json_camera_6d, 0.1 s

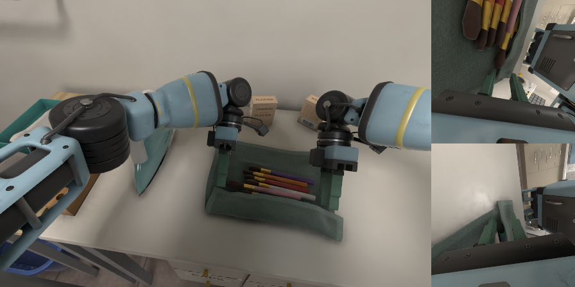R 248 129 460, -12 99 -4, -9 -6 -99, 30. L 15 87 495, -12 99 -5, -9 -6 -99, 31. Base. Head 9 49. Camera 1280, 0 -66 -75
{"right": {"position": [0.248, 0.129, 0.460], "rotation": [0.988, 0.117, -0.101, -0.095, -0.057, -0.994], "gripper": 0.030}, "left": {"position": [0.015, 0.087, 0.495], "rotation": [0.988, 0.116, -0.099, -0.092, -0.059, -0.994], "gripper": 0.031}, "base": [0.000, 0.000, 0.000], "head": [0.151, 0.849]}

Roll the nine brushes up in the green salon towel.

{"right": {"position": [0.247, 0.134, 0.457], "rotation": [0.988, 0.117, -0.102, -0.096, -0.054, -0.994], "gripper": 0.030}, "left": {"position": [0.014, 0.093, 0.493], "rotation": [0.989, 0.116, -0.097, -0.091, -0.057, -0.994], "gripper": 0.031}, "base": [0.000, 0.000, 0.000], "head": [0.154, 0.849]}
